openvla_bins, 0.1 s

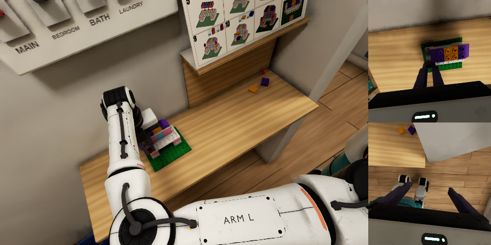R 564 -210 510, 13 56 82, 91 -39 12, 128. L -123 94 665, 13 56 82, 85 -48 20, 14. Base. Camera 652, -13 -56 -82

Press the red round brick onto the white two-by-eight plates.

128 128 128 128 128 128 255 128 128 128 128 128 128 53 128 128 128
